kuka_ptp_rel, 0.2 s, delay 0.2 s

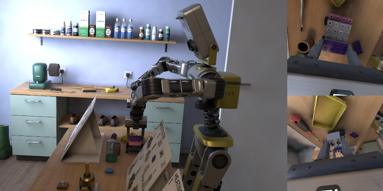R joints 94 66 -118 114 -71 45 125, 376 -188 132, 1 53 -85, -100 2 0, 31. L joints 92 18 -118 102 -91 50 -10, 383 -3 93, -1 -24 -97, -100 4 0, 63. Torso joints 472. Base. Camera 461 1596 706, -7 -97 -23, -100 5 6

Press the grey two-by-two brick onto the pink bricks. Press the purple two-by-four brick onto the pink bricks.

R: PTP_REL {A1 -0.05, A2 -0.10, A3 0.03, A4 -0.15, A5 0.11, A6 0.02, A7 -0.09}
R: GRIP(0.3)
L: PTP_REL {A1 -0.54, A2 -0.19, A3 -0.19, A4 -0.54, A5 -0.27, A6 -0.27, A7 -0.19}
L: GRIP(52.6)
